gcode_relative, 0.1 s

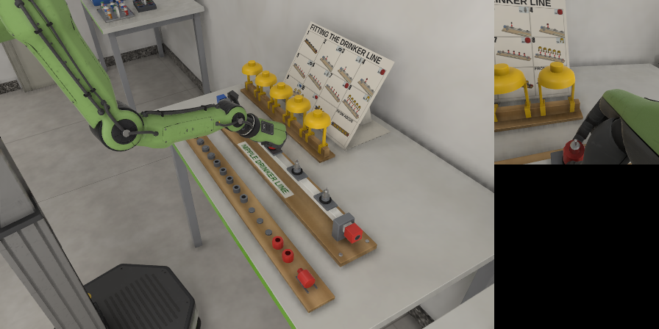R 562 -222 96, 31 36 -88, 75 -66 0, 10, tips 12 29 123, 15 65 125, 7 45 62, -10 44 55. Base. Camera -48 -939 786, 45 63 -63, 78 -62 -7

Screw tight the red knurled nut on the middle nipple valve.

G91 G1 X0.0 Y0.0 Z0.0 A0.0 B0.0 C0.0 S12.7
M100 (thumb) 0.2 -1.9 0.1
M100 (index) -0.1 1.9 0.1
